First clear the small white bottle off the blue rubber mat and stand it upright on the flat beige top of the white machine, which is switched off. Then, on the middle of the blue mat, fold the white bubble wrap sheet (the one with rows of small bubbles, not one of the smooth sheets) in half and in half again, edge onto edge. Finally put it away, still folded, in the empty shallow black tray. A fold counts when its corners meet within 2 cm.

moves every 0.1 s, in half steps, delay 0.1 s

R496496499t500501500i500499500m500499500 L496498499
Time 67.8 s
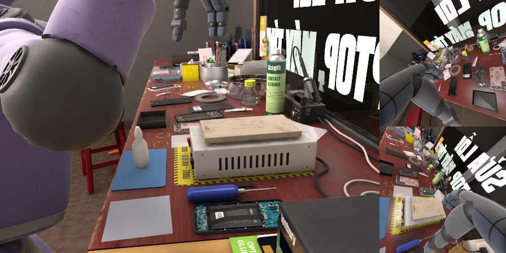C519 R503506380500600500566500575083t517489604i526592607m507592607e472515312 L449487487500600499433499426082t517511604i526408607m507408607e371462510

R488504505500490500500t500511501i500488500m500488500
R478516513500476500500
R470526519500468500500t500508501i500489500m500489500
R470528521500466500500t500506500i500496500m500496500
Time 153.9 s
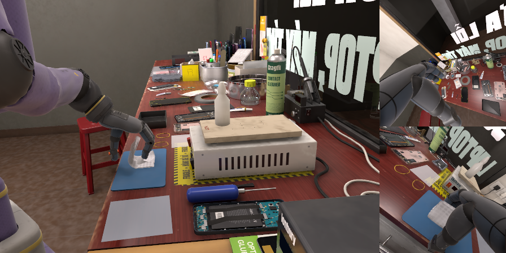C519 R464572413504600500600496506052t513498605i526565607m507565607e442511336 L449421487500600499434500425082t517511604i526408607m507408607e378422495

R510434500500500502500
R506442500500494502500
R500458498500484502500e530480487
R497476497500474502500
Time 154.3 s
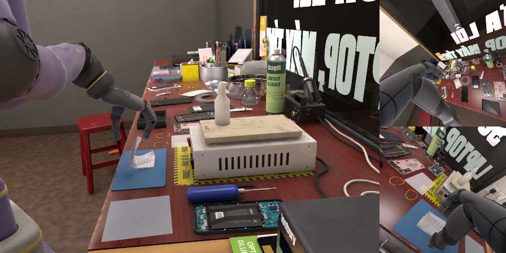C519 R466560413502600500600498509050t514500605i526565607m507565607e446508334 L449421487500600499434500425082t517511604i526408607m507408607e378422495

R496488499500468500500
R494494499500464500500
R492496498500464500500
R494496499500464500500
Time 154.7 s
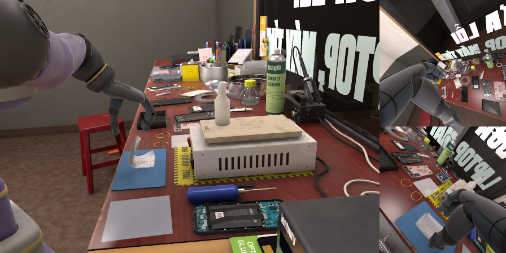C519 R465557413501600500594499533050t514500605i526565607m507565607e452502329 L449421487500600499434500425082t517511604i526408607m507408607e378422495

R494496499500464500500
R494494499502464500500
R494494499502466500500
R494494499500466500500
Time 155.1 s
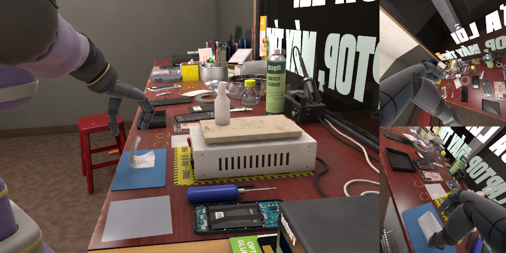C519 R465557412501600500581499559050t514500605i526565607m507565607e458496325 L449421487500600499434500425082t517511604i526408607m507408607e378422495

R494494499500464500500
R494496499500464500500
R494496499500464500500
R492496498500464502500
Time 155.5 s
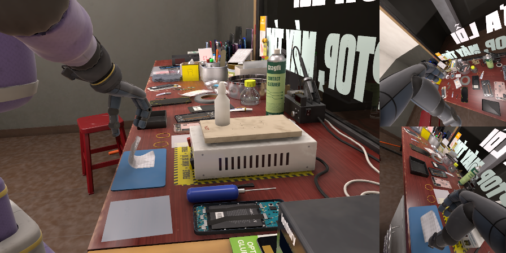C519 R464557412500600500565500576050t514500605i526565607m507565607e463489323 L449421487500600499434500425082t517511604i526408607m507408607e378422495

R492496498500464502500
R494494499502466500500
R494494499502464500500
R494496499500464500500
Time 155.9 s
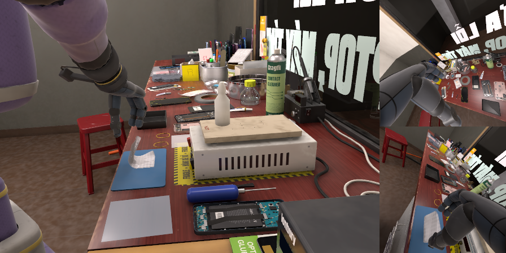C519 R463556412500600500542500591050t514500605i526565607m507565607e468483322 L449421487500600499434500425082t517511604i526408607m507408607e378422495

R494496499500464500500
R492496498500464500500
R493496496500464500500
R492494498500466500500
